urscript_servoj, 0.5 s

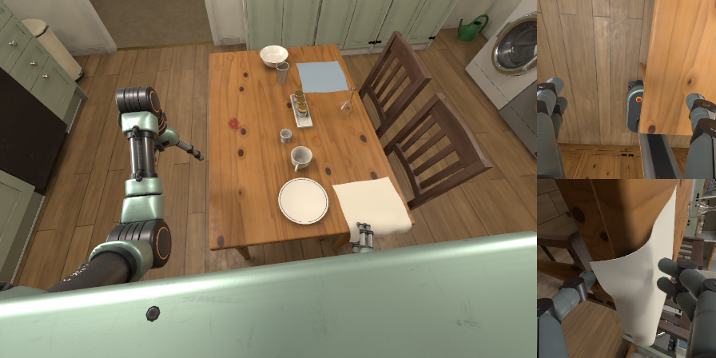R joints -40 10 83 -133 -21 153, 282 -360 738, 84 -24 -48, 46 -15 88, 67, tips 0 -43 146, 12 41 146, -12 42 146. L joints 27 0 86 0 -113 90, 545 238 950, 0 0 -100, 0 -100 0, 126, tips 0 75 145, 12 -74 147, -12 -74 147. Torso joints 813. Camera 116 -8 1555, 47 -6 -88, -12 -99 0
servoj([-0.7004, 0.1691, 1.4511, -2.3153, -0.3730, 2.6738]) # right
rq_move(119) # right
set_thumb([0.000, -0.043, 0.146]) # right
set_index([0.012, 0.041, 0.146]) # right
set_middle([-0.012, 0.042, 0.146]) # right
servoj([0.4679, -0.0002, 1.5035, -0.0014, -1.9719, 1.5701]) # left
rq_move(0) # left
set_thumb([0.000, 0.075, 0.145]) # left
set_index([0.012, -0.074, 0.147]) # left
set_middle([-0.012, -0.074, 0.147]) # left
set_torso([0.813])

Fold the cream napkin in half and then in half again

servoj([-0.7663, 0.1893, 1.5824, -2.1307, -0.3395, 2.4989]) # right
rq_move(158) # right
set_thumb([0.000, -0.032, 0.146]) # right
set_index([0.012, 0.032, 0.146]) # right
set_middle([-0.012, 0.032, 0.147]) # right
